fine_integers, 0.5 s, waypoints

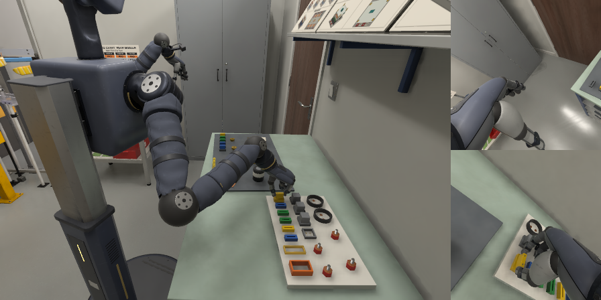R 221 -582 53, 0 0 -100, 41 -91 0, 14, tips 16 26 125, 19 65 126, 7 45 63, -10 43 56, -22 42 51. L 615 69 340, 0 0 -100, -100 0 0, 96, tips 15 12 123, 21 -106 124, 4 -106 125, -13 -107 122, -28 -104 102. Base. Camera -479 -664 572, 82 35 -45, 39 -92 0
22111,-58219,5315,-30716,-6581,5,1427,1552,2606,12455,1889,6517,12605,669,4548,6262,-1008,4334,5554,-2201,4163,5057,61476,6916,34045,-22210,22211,5,9600,1505,1198,12309,2111,-10564,12424,395,-10618,12530,-1255,-10691,12154,-2815,-10436,10222,0,0,0

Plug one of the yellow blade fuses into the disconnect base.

24259,-57328,7759,-30699,-6612,13,2823,1474,1667,12409,1472,7596,12508,669,4398,6862,-1008,4134,5954,-2201,4063,5407,61543,6974,33975,-22216,22214,5,9600,1503,1196,12309,2112,-10564,12424,395,-10617,12530,-1256,-10692,12154,-2815,-10436,10223,3,-2,6
